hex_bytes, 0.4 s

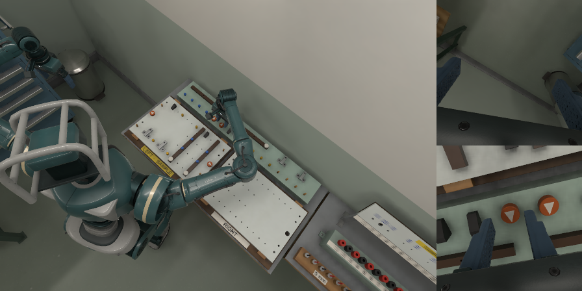R 107 1005 558, 1 100 1, -75 0 67, 37. L -581 853 636, 0 100 0, -94 0 34, 110. Base. Camera 1047, 8 91 40, 100 -9 0

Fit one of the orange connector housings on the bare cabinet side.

800817910800800800AAA800800800800800800000800800800
